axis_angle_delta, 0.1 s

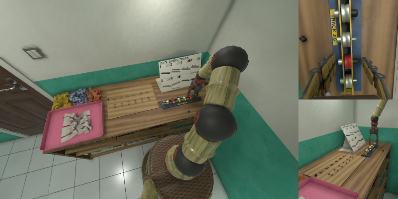R 502 -340 55, 0 0 -100, 100 0 0, 64. Base. Camera 44 170 934, 50 -13 -85, -25 -97 0

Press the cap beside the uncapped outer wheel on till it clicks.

position: 0.0 0.0 -0.6; rotation: -0.18 -0.98 0.04 0.4; gripper: 5.8
base: 0.0 0.0 0.0
